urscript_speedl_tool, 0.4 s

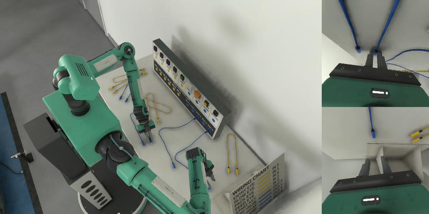R 276 1210 342, 48 77 -42, 65 1 76, 33. L -66 1310 645, 28 77 -58, 90 0 43, 12. Base. Camera 2127, 0 82 57, 100 0 0

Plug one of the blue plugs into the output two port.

speedl(in_tool([0.000, 0.000, 0.000, 0.00, 0.00, 0.00]), a=5) # right
rq_move(177) # right
speedl(in_tool([-0.028, 0.000, -0.035, 0.00, 0.00, 0.00]), a=5) # left
rq_move(255) # left
set_base([0.000, 0.000, 0.000])
